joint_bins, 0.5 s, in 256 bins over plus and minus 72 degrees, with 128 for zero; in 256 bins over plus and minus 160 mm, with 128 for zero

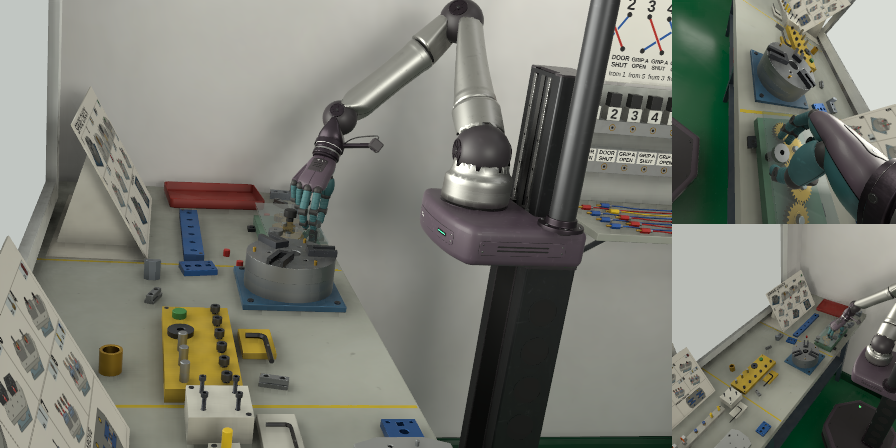R joints 94 47 63 124 -8 33 -86, 361 -122 70, 0 0 -100, 60 80 -1, 42, tips 15 18 124, 24 76 125, 6 75 126, -10 40 66, -21 39 60. Torso joints 704. Base. Camera 806 1627 631, -26 -92 -30, -97 23 11

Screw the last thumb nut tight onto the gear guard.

102 144 131 103 104 185 83 111 128 128 128 128 128 128 128 128 128 128 128 128 128 128 128 128 128 128 128
